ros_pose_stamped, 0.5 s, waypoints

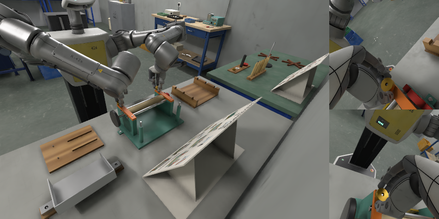R 539 -39 135, 0 -1 -100, -95 31 0, 24, tips 15 29 134, 26 70 135, 7 69 136, -11 44 65. L 538 178 133, 0 -2 -100, 95 -31 0, 24, tips 15 -28 134, 27 -68 136, 7 -68 135, -11 -44 67. Base. Camera 1074 -296 554, -55 56 -62, 67 74 7
right_pose: {position: {x: 0.5392, y: -0.0393, z: 0.1351}, orientation: {x: 0.589, y: -0.808, z: 0.004, w: 0.004}}
right_gripper: {position: 0.0244}
right_thumb: {thumb_x: 0.0151, thumb_y: 0.0290, thumb_z: 0.1335}
right_index: {index_x: 0.0255, index_y: 0.0696, index_z: 0.1353}
right_middle: {middle_x: 0.0069, middle_y: 0.0695, middle_z: 0.1364}
right_ring: {ring_x: -0.0106, ring_y: 0.0438, ring_z: 0.0654}
left_pose: {position: {x: 0.5383, y: 0.1784, z: 0.1325}, orientation: {x: 0.808, y: 0.589, z: -0.005, w: 0.006}}
left_gripper: {position: 0.0237}
left_thumb: {thumb_x: 0.0149, thumb_y: -0.0284, thumb_z: 0.1341}
left_index: {index_x: 0.0269, index_y: -0.0682, index_z: 0.1362}
left_middle: {middle_x: 0.0070, middle_y: -0.0683, middle_z: 0.1348}
left_ring: {ring_x: -0.0108, ring_y: -0.0435, ring_z: 0.0675}
base: {forward: 0.0000, left: 0.0000, turn_left: 0.000}

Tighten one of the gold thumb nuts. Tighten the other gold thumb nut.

right_pose: {position: {x: 0.5396, y: -0.0389, z: 0.1341}, orientation: {x: 0.891, y: -0.454, z: 0.001, w: 0.001}}
right_gripper: {position: 0.0348}
right_thumb: {thumb_x: 0.0139, thumb_y: 0.0232, thumb_z: 0.1338}
right_index: {index_x: 0.0257, index_y: 0.0756, index_z: 0.1352}
right_middle: {middle_x: 0.0070, middle_y: 0.0773, middle_z: 0.1351}
right_ring: {ring_x: -0.0106, ring_y: 0.0439, ring_z: 0.0675}
left_pose: {position: {x: 0.5390, y: 0.1788, z: 0.1327}, orientation: {x: 0.452, y: 0.892, z: 0.000, w: 0.000}}
left_gripper: {position: 0.0355}
left_thumb: {thumb_x: 0.0136, thumb_y: -0.0213, thumb_z: 0.1344}
left_index: {index_x: 0.0267, index_y: -0.0757, index_z: 0.1350}
left_middle: {middle_x: 0.0068, middle_y: -0.0760, middle_z: 0.1346}
left_ring: {ring_x: -0.0108, ring_y: -0.0436, ring_z: 0.0695}
base: {forward: 0.0000, left: -0.0003, turn_left: -0.001}
